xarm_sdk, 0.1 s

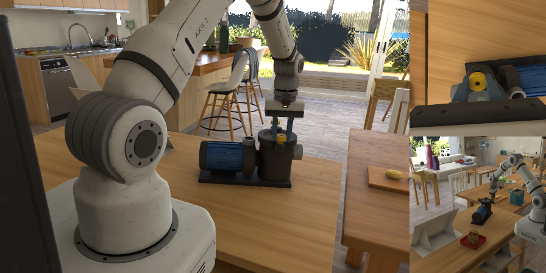R 639 -111 192, 0 0 -100, -34 94 0, 30. Base. Camera -240 -296 528, 83 43 -36, 46 -89 1
arm.set_servo_cartesian([639.1, -110.8, 191.6, -179.8, 0.1, -160.4])
arm.set_gripper_position(228)
base.move(0.0, 0.0, 0.0)

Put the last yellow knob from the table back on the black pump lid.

arm.set_servo_cartesian([640.0, -110.2, 191.3, -179.8, 0.1, -177.9])
arm.set_gripper_position(0)
base.move(0.2, 0.0, 0.0)
